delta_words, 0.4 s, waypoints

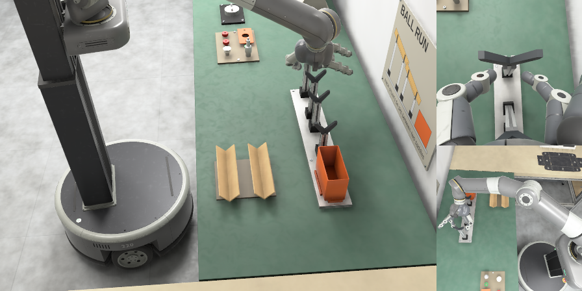R 248 917 1293, 3 83 56, 100 -2 -4, 44, tips 0 -35 175, 30 123 158, 0 32 178, -30 123 159. Camera 1068, -3 70 72, 100 5 0

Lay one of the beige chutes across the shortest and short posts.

R left 13 up 61 near 49 tipnear 9 cw 22 tipright 5 open 1t500499500i500500499m500500500r500502499
